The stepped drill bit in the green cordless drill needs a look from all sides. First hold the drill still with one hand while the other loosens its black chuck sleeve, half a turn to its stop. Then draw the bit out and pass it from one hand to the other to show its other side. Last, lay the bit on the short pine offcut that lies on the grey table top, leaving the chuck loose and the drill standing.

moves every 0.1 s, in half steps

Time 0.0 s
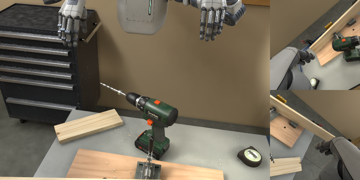C535 R457593463500600499483499401096t515488623i521606624m504606625r487607622l472604602e417575530 L563581458500600499517501599096t515512623i521394624m504394625r487393622l472396602e603584509

hold
R500504500 L500504500
R500514500e500514500 L500514500e500514500
R500530500e500530500 L500528500e498530499
R500542500e500542500 L500542500e500542500
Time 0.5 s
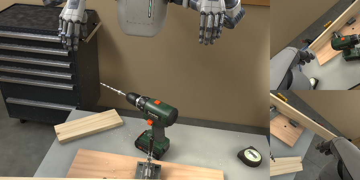C535 R457597463500600499483499401096t515488623i521606624m504606625r487607622l472604602e417579530 L563586458500600499517501599096t515512623i521394624m504394625r487393622l472396602e603587509

R500550500e499546502 L500552500e505546504
R500554500e499548502 L500554500e505550504
R500548500e500546500 L500546500e500546500
R500542500e500544500 L500542500e498544499
R500544500e500544500 L500544500e500544500
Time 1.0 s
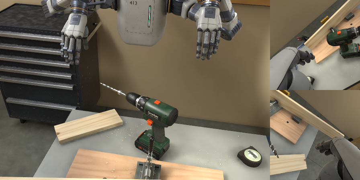C535 R457611463500600499483499401096t515488623i521606624m504606625r487607622l472604602e417591531 L563599458500600499517501599096t515512623i521394624m504394625r487393622l472396602e604600510

R500542500e500542500 L500540500e500542500
R500540500e500540500 L500540500e500540500
R500538500e500540500 L500538500e500540500
R500538500e500538500 L500538500e500538500
R500534500e500536500 L500536500e500536500
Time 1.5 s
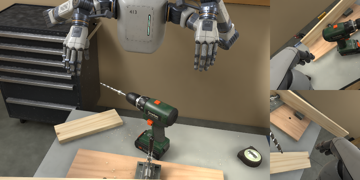C535 R457622463500600499484499401096t515488623i521606624m504606625r487607622l472604602e417602531 L563610458500600499517501599096t515512623i521394624m504394625r487393622l472396602e604611510

R500528500e501532498 L500530500e498532496
R500516500e503522497 L500516500e497522495
hold
hold
L500502500
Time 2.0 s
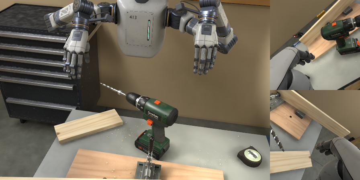C535 R457624463500600499484499401096t515488623i521606624m504606625r487607622l472604602e418607530 L563613458500600499517501599096t515512623i521394624m504394625r487393622l472396602e603615509

hold
Rt500501500i500499500m500499500r500499500l500499500 Lt500499500i500501500m500501500r500501500l500501500
R507498495500502497500t500511501i500488501m500488500r500488500l500491505 L495502493499502502500t500496501i500505501m500505500r500505500l500503502
R518494487499506494500t500512501i500486501l500492504 L491504482499506504500t500495501i500507501r500505500e503494503
R538490472500512490500t500514501i500487500m500488500r500489500 L482508465499510507500t500493501i500506501m500505500r500505500e505490504
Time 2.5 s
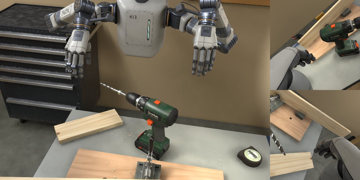C535 R460623461503600499480500402080t515499624i521593625m504595625r487596622l472596607e419607529 L562613455498600499520501598093t515508624i521401625m504398625r488398622l472398604e604615509

R557484458501516486500t500512500i500490500m500488500r500488500l501489503 L473510447497516510500t500496501i500502500m500501500r500505500l500503502e495492496
R570482448501520480500t500505500i500498500m500498500r500493500l500495502 L464514433496520515500t500491502i500504501m500502500l500503502e481502485
R574484446499522479500t501515499i500492500m500496499r500494500l500496501 L461516427496522515500t500499500i500499500m500501500r500502500
R577490446499524479500t500504500i500497500m500499500 L460514425493522515500t500492501i500504501m500503500
R579498443499524476500t500514499i500491500m500494500 L459512423493524515500t500486501i500507501m500504500
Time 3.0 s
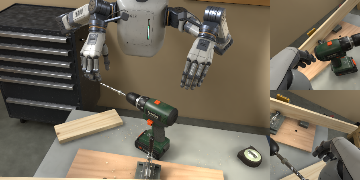C535 R481620447522598498462507408057t515514624i521583625m504587625r488586622l473587610e435602516 L551617437484599497538508592081t515499626i521404626m504401625r488402622l472403606e597615504

R579508443499524476500t499496500i500501500m500497500 L460514425495522516500t500481501i500511501m500506500
R578514445500524477500t500495500m500498500 L460514425495522516500t500508498i500496499m500501500
R574514446499522479500 L462512429493522515500t500515498m500498500
R567512451498520480500 L466510434494520513500
R558510459498518483500 L469510442496516512500m500499500
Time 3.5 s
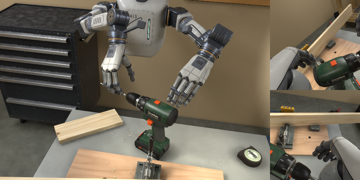C535 R501623432540591492446517417059t515510624i521584625m504584625r488585622l473587609e456601509 L541620418471596499554517582085t515503625i521403626m504403625r488402622l472403606e581611496

R542508470500514487500 L478508457495512509500
R525504482499508492500 L487504474496506505500
R512500492 L493500489
hold
hold
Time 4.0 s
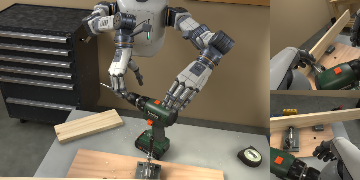C535 R506623429544589490443519420059t515510624i521584625m504584625r488585622l473587609e464600508 L538621413467595499557521580086t515504624i521402626m504403625r488402622l472403606e572604493

hold
R500506500501500498500t500502500i500499500r500495500l500495500 L498506499t500495500i500504500m500505500r500505500l500505502
R500512500505500497500t500510500i500495500m500498500 L494514501500502500500
R500520503509502492500t500504500m500495500l500497500e501496498 L490524500i500504500m500505500r500505500
R502524504514502488500t500508500i500496500m500497500l500499500e500492503 L487532500i500501500m500501500r500503500
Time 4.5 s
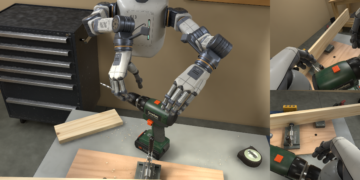C535 R507627429548588494443526422050t515516624i521579625m504581625r488581622l473582610e464600508 L537625413468595499557520579076t515499625i521407626m504408625r488407622l473410609e572606493

R497528503516502487500t501518497i500490499m500494499r500499500e503498500 L484538500t500492500i500503500m500502500
R502530501516500487500t500498500i500501500m500499500e506502502 L486538499499500502500t500498500
R500532503516500487500i500503500e508502499 L484540500t500491500i500505500m500504500
R500526503514500488500e513500500 L486534499t500502500i500501500m500501500
R500520503509500492500i500501500e510502498 L488526498500502500500
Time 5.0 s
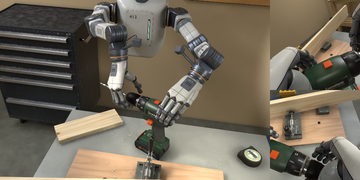C535 R507634430558581506447543427049t515515624i521579625m504580625r488580622l473582610e466600508 L533635413467594499557521579067t515493625i521411626m504411625r488409622l473410609e573615494

R502512501507502495500t500505500i500495500m500495500r500495500l500497500e506500502 L492518501t500497500i500504500m500505500r500505500l500504500
R500506500t500505500i500495500 Lt500496500i500504500m500505500l500504500
R500502500501500498500t500505500i500495500m500495500r500495500l500497500 L500502500i500504500m500505500r500505500l500503500
Rt500504500i500495500m500495500r500495500l500497500 Lt500502500i500504500m500505500r500505500l499499499
Rt500499500i500500501m500495500r500494500l500497500 Li500504500m500505500r500505500l499497498
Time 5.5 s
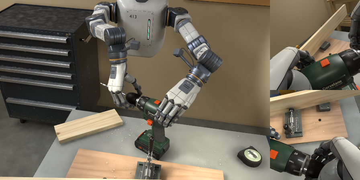C535 R507635431560580507448545428039t515519624i521574626m504573625r488573622l473577610e467600508 L532637413467594499558521579061t515493625i521416626m504417625r488416622l473418611e572616494

Ri500501500m500498500r500494500l500497500 Li500504500m500505500r500505500
Rt500511498i500495499r500497500l500493500 Li500505500m500505500r500505500l499492498
R502500501t501523495i500488497m500495498r500496499 Li500505500m500505500r500505500
Rt501523495r500496499 Li500501500m499500500r500505500
Rt502520496m500494498r500495499 Lt500493500i500503500m500502500r500504500
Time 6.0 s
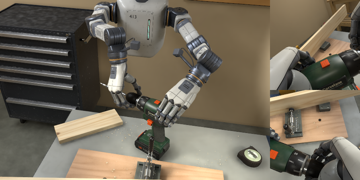C535 R507635431560580507448545428037t515521624i521573625m504572625r487569622l473570610e467600508 L532637413467594499558521579056t515492625i521421626m504421626r488422622l472410609e572616494

Rt502522494i499488497m500493498l500499500 Lt501482499i500508499m500504499r500502500
Rt502525493i499486497m500492498 Lt501471496i500514498m500508498r500504499l500501500
Rt502528492i499485497r501494498 Lt502470495i500515497r500505499
Rt503529491i500484496m500491497 Lt502469494i500518496m500511497l500501500
Ll500502501
hold
R500500500499500502500 Li499518497
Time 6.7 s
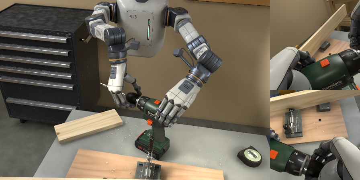C535 R507635431560580507448545428036t515521624i521572625m504572625r488569622l473569610e467600508 L532637413467594499558521579053t515490624i521422625m504422625r487422622l472413610e572616494

R502498501494500508500 Ll500499500
R502498504486500514500e470494502
R503498505475500521500
R505500507467500528500
R505500507465500531500
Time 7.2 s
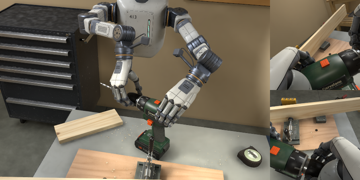C535 R508635431545589490443520421035t517522624i522573625m503573625r488569622l473569610e459599509 L532637413467594499558521579053t515490624i521422625m503422625r487422622l472412610e572616494

R506502505465500531500t500527492m501490497
R506504505464500532500
R506504505465500534500
R506506505465502534500
R506506505464502532500
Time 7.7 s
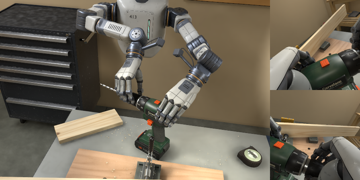C535 R508635432519590460443477421035t517522624i522573625m504572626r488569622l473569610e456596510 L532637413467594499558521579053t515490624i521421625m503422625r487422622l472412610e572616494

R506508505464502532500t499527492
R505508504467504532500
R505510504467504532500
R503510503465504531500e528518494
R503508503472502526500e522532492
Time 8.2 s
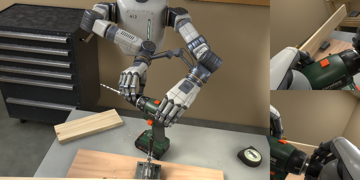C535 R509635432497575434453441434035t517522624i522573625m504572626r488569622l473569610e462597509 L532637413467594499558521579053t515490624i521421625m503422625r487422622l472412610e572616494

R502508501481502518500e512532494
R500506500490504510500e507522498
hold
R498504496500502503500
hold
Rt498521495i499487498m501492498r500496499
Rt499507499i500496499m500497499r500499500
Rt500499500i500501500m500501500r500501500l500501500
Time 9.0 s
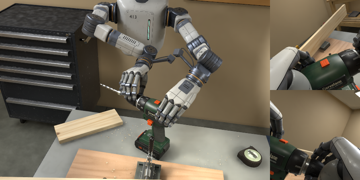C535 R509635432491569428457432441036t516522624i522573625m504573626r487570622l473569610e463601508 L532637413467594499558521579053t515490624i521421625m503422625r487422622l472412610e572616494

Rt500497500i500503500m500503500r500503500l500504500
Rt500495500i500505500m500505500r500505500l500506500
Rt499493500i500507500m500506499r500510500l500511500
Ri499504500r500508500
Rt499497500i499500500r500504499
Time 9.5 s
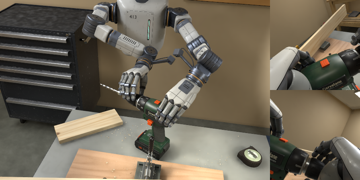C535 R508636432490569428457432441049t516515624i522580625m504579625r487578622l472579610e464602508 L532637413467594499558521579053t515490624i521422625m503422625r487423621l472412610e572616494

Rt499500500m500500501 Lt501469494m501511498r501505499
Ri500499500m500499500
R500500500501500498500
R501498498513502490500
R498496496528504478500e495474503
R493494492543502465500
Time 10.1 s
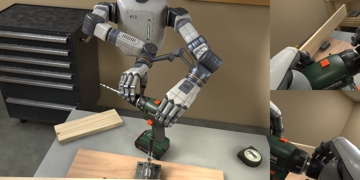C535 R508636432495576436451442435050t515514624i521579625m504579625r487580621l472582610e463599508 L532637413467594499558521579053t515490624i521422625m504423625r488423621l472412610e572616494

R492492491556500453500
R492494491559498445500
R492496491558498447500
R492498491554500451500
R493502492549500455500
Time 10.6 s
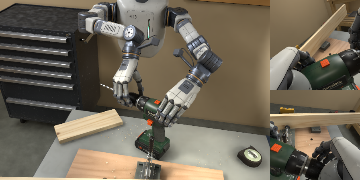C535 R508635431532592478440502420050t515514624i521579625m504579625r487580621l472582610e458598509 L532637413467594499558521579053t515490624i521422625m504423625r488423621l472412610e572616494

R495504493545500459500
R494504495536502468500
R495502496525502479500t500505500i500495500m500495500r500495500l500497500
R497500497510502490500
Rt500505500i500495500m500495500r500495500l500497500
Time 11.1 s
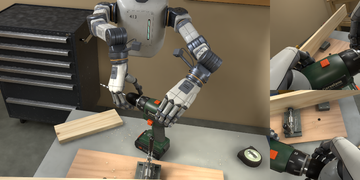C535 R508635431559580507446546429043t515517624i521576625m504575625r487576621l472579610e468599508 L532637413467594499558521579053t515490624i521422625m504423625r488423621l472412610e572616494

Rt500504500i500495500m500495500r500496500l500497500
Ri500495500m500495500r500496500l500497500
Rt500503500i500498500m500499500r500495500l500493500
Rt501515498i500494499m500497499
Rt502526494i500488497m500495498
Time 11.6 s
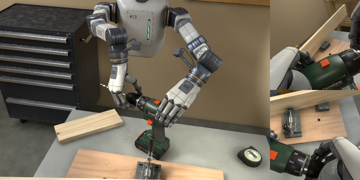C535 R508635430559581506446545429038t515520624i521573626m504573626r487570621l472572610e468599508 L532637413467594499558521579053t515490624i521422625m504423625r488423621l472412610e572616494

Rt502528492i499486496m500493497r501497499
Rt502529491i499483496m500490497r501496499l500497500
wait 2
R500500500496500505500
R500500503488500511500e470494502
R502498504478498521500
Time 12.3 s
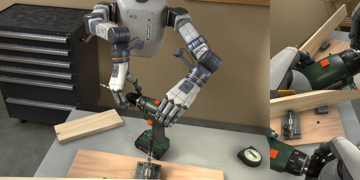C535 R508635431554584502444537426036t515522624i521573626m504573625r488570621l472568610e465599508 L532637413467594499558521579053t515490624i521422625m504423625r488423621l472412610e572616494

R505500507468498531500
R507500508461500536500
R507502508460500534500
R507502508461500536500
R505504507462500538500
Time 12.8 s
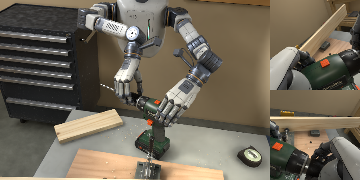C535 R508635431525592469440490420036t516522624i521573626m504573625r488570622l472568610e458595510 L532637413467594499558521579053t515490624i521422625m504423625r488423621l472412610e572616494

R505506507462502538500
R505506507460502537500
R503506505460502537500
R503508505459504539500e531520494
R503508505464504532500e526540490
